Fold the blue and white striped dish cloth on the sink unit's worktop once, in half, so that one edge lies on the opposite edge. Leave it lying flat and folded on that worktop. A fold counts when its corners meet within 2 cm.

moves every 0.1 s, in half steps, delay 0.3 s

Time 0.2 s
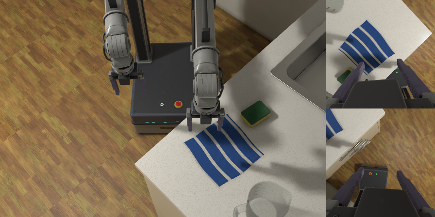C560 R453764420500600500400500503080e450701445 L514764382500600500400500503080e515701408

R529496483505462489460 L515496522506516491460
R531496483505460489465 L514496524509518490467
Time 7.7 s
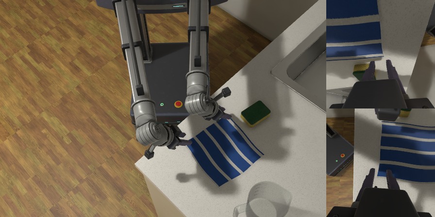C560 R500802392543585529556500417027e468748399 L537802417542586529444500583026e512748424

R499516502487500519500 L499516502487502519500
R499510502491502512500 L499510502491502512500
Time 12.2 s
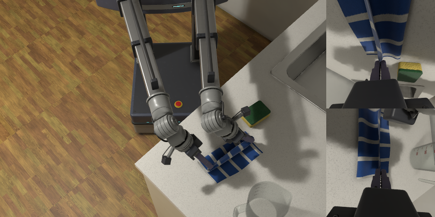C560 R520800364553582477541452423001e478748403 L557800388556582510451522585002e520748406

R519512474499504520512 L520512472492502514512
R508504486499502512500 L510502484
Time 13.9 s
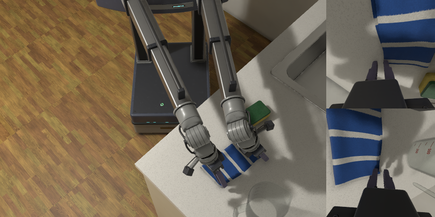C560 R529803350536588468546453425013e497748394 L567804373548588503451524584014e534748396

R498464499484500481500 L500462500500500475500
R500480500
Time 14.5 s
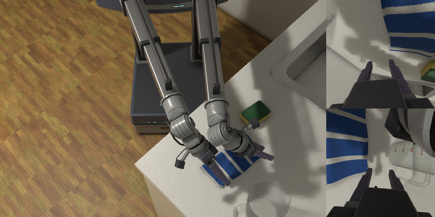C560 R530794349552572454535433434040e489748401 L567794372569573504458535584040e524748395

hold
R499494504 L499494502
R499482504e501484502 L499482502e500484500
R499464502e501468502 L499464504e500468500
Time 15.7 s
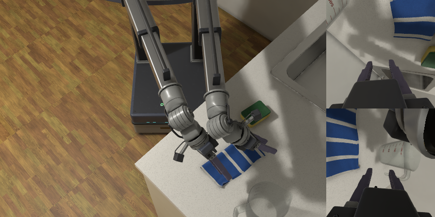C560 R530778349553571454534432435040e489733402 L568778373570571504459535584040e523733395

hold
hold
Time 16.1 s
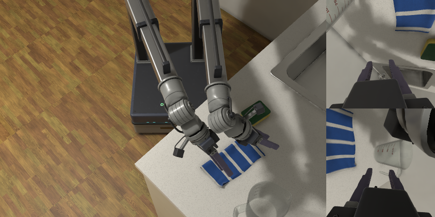C560 R530771349552572454535433434040e489726401 L568771373569573504458535584040e524726395

hold
hold
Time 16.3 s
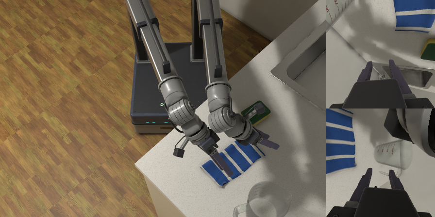C560 R530771349552572454535433434040e489726401 L568772373569573504458535584040e524726395

hold
hold
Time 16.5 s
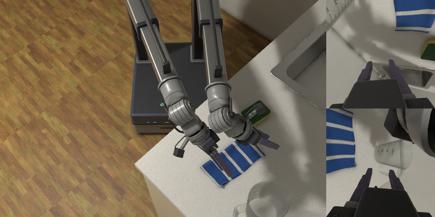C560 R530771349552572454535433434040e489726401 L568772373569573504458535584040e524726395

hold
hold
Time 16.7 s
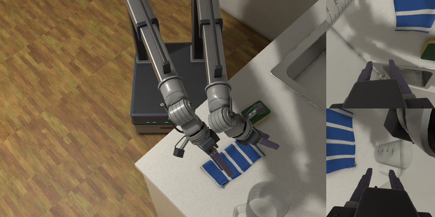C560 R530771349552572454535433434040e489726402 L568772373569573504458535584040e524726395

hold
hold
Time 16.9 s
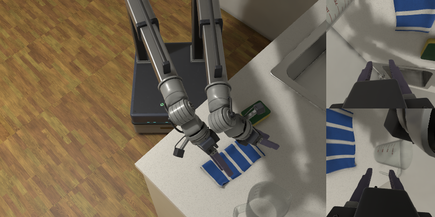C560 R530771349552572454535433434040e489726402 L568772373569573504458535584040e524726395

hold
hold
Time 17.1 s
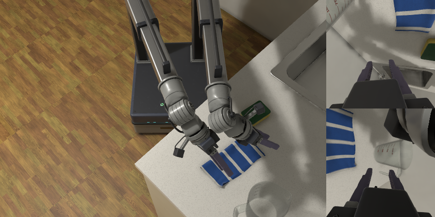C560 R530771349552572454535433434040e489726402 L568772373569573504458535584040e524726395

done
